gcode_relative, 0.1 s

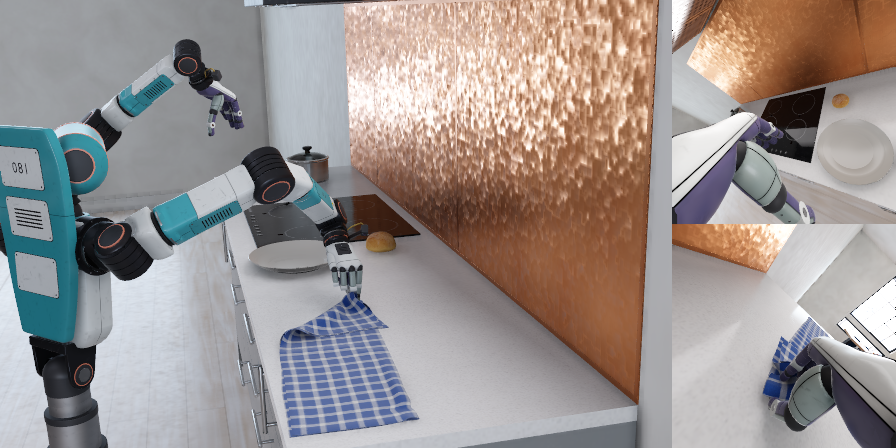R 474 -498 934, -11 -13 -99, -63 -76 17, 11, tips 15 26 122, 15 68 123, 6 37 87, -8 31 78, -18 33 70. L 561 -54 1314, 0 0 -100, -100 0 0, 93, tips 15 10 122, 21 -103 119, 4 -105 123, -13 -106 119, -28 -102 98. Camera -1073 -1524 1615, 79 55 -26, 56 -83 -5

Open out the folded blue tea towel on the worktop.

T1 G91 G1 X-0.1 Y0.1 Z8.9 A0.0 B0.0 C0.0 S13.8
T1 M100 (thumb) 0.0 1.3 0.0
T1 M100 (index) 0.1 -1.2 -0.1
